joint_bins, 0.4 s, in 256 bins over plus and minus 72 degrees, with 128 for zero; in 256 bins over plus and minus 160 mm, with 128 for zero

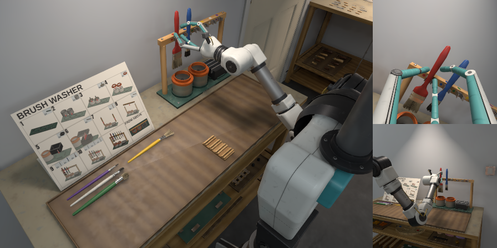R joints 13 28 11 114 -154 38 -85, 715 -330 312, 100 -1 -1, -1 -100 0, 32, tips 0 -23 199, 20 12 199, -19 11 199. Torso joints 382. Base. Camera -30 386 851, 49 -50 -72, -70 -71 2

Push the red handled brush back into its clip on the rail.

130 128 127 125 128 127 128 48 128 128 128 128 128 128 128 128 128 128 128 128 128
